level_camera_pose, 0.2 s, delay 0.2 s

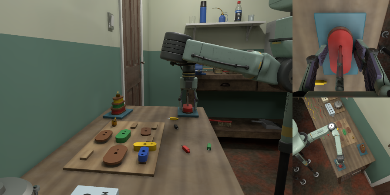R 211 262 1057, 0 100 0, 99 0 -15, 59. Base. Camera 1098, 0 20 98, 100 1 0
R553565514500600500599500485059 B500500500

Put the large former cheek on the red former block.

R553563514500600500599500485069
